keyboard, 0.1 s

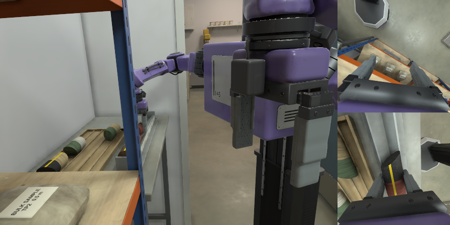R -148 335 960, 1 100 0, 100 -1 -8, 51. L 115 133 270, 0 100 0, 33 0 -94, 94. Base. Camera 403, -1 27 96, 100 5 0

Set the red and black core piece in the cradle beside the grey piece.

R> x10
